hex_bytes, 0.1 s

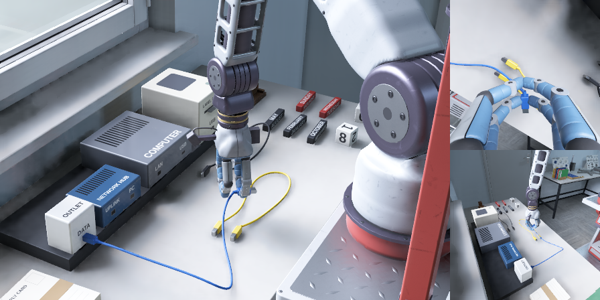R 37 848 1270, 3 100 -6, -18 6 98, 0, tips 18 -7 144, 18 2 142, -18 11 145, -18 -12 145. Base. Camera 1661, 1 51 86, 100 -2 0

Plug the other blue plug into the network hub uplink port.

83E7FC7ED7FE7FD733FEC800800800800800800800800800800800800800800800
